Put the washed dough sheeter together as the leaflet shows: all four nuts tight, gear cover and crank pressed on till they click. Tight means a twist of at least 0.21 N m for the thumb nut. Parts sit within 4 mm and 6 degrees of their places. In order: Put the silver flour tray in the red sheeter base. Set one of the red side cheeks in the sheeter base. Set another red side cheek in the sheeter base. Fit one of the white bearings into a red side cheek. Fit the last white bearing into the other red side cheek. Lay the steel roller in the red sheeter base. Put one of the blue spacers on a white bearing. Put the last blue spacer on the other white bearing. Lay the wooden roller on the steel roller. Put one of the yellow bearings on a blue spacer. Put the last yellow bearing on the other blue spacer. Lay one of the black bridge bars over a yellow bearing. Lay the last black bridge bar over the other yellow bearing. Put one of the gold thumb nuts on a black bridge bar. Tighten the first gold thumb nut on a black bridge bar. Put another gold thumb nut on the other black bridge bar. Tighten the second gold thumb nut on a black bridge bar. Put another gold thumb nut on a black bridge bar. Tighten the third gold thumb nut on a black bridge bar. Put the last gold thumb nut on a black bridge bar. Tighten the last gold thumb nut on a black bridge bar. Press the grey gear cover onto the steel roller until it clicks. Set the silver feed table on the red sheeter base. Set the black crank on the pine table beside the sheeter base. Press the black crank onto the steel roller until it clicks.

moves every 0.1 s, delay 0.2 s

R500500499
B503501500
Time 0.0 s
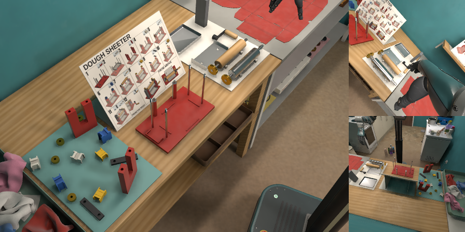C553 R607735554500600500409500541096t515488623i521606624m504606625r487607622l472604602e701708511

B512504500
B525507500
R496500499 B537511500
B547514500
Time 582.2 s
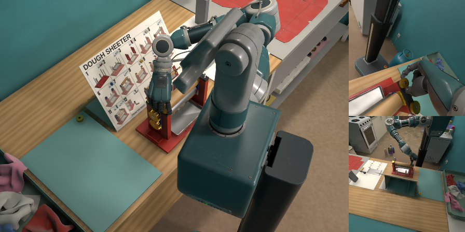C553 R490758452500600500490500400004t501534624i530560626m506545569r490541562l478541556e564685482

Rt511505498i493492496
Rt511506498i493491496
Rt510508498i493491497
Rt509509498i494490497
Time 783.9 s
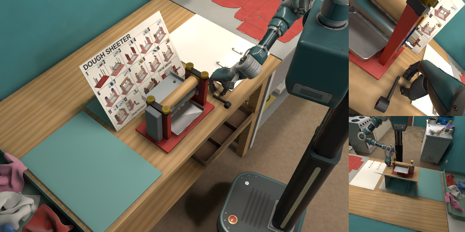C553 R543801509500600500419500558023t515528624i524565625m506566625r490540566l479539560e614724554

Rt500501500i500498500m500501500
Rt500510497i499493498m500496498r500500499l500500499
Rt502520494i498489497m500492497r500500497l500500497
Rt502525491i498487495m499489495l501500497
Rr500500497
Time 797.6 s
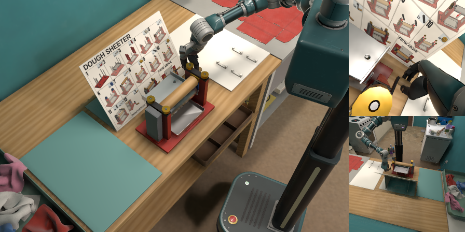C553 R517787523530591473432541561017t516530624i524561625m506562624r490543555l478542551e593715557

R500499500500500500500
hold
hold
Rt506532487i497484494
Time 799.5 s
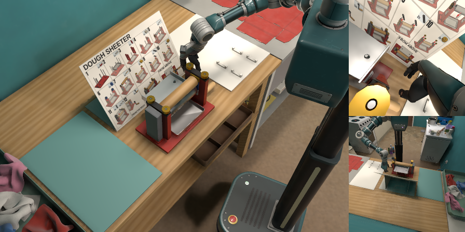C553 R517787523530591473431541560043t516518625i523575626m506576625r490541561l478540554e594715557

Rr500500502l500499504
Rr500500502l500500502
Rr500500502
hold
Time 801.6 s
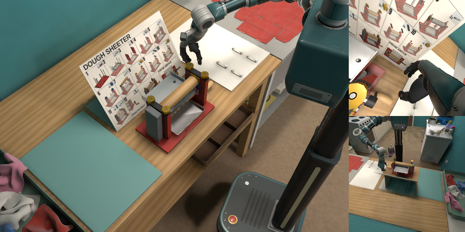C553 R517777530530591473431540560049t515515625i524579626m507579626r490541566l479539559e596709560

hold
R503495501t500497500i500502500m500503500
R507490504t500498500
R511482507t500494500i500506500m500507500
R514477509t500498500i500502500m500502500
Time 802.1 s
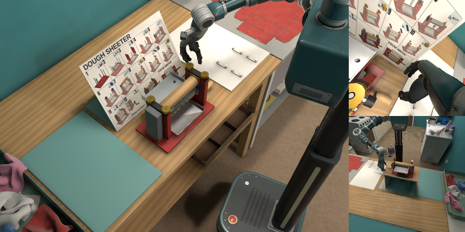C553 R517777531530591473431541560050t515514625i524579626m507579626r490541566l479539559e597709560

R518474510501500501500t500494500i500506500m500506500
R523474509502500502500t500497500i500502500m500502500e526480510
R528475506504499504500t500492500i500507500m500507500
R530476504506499505500t500497500i500503500m500502500
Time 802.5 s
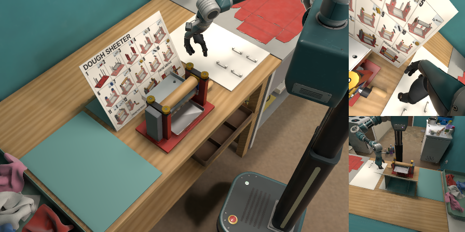C553 R521770534530592473431540560058t515510625i524583626m507584626r490541566l479539559e603704563

R532478501506499506500t501493500i500507500m500507500
R532478500506500506500t501496500i500504500m500504500
R530480500506500506500t500492500i500508500m500508500
R526481500506499506500t500496500i500503500m500504500
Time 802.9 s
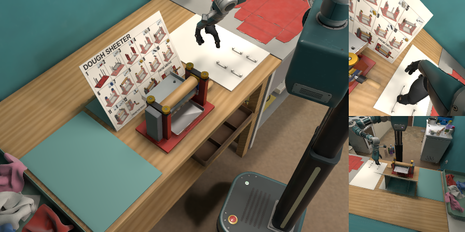C553 R533759538523595480428531562072t515503625i524590626m507590626r490541566l479539559e616696567

R521486500504499504500t500493499i500507499m500508499
R516489500503500503500t500491498i499507499m500510499
hold
R503498499i500504499
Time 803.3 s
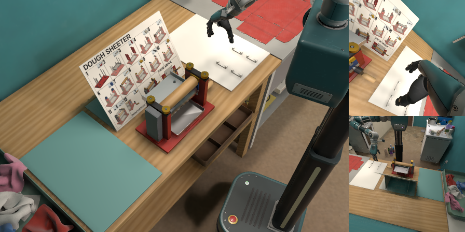C553 R543752539515598487425520563085t515496625i524597626m507597626r490541566l479539559e630689567

hold
hold
hold
hold
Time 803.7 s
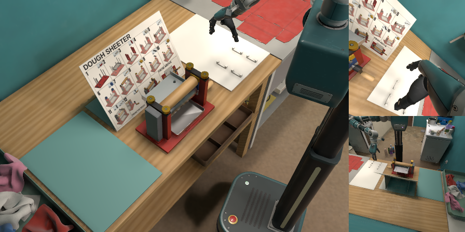C553 R546751539513598488425518564096t515488623i524605624m507606625r490541566l479539559e632687566

R500499498
hold
hold
hold
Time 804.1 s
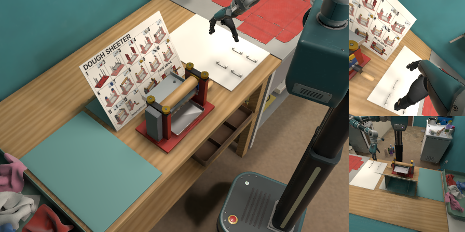C553 R546751539514598488425518564096t515488623i524606624m507606625r490541566l479539559e632687566

hold
hold
hold
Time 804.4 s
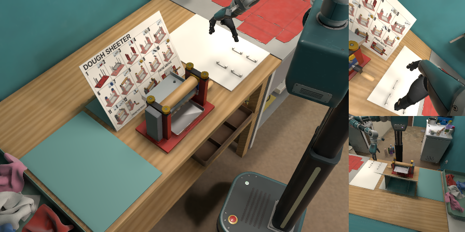C553 R546751539514598488425518564096t515488623i524606624m507606625r490541566l479539559e632687567

hold
hold
hold
hold
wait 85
done
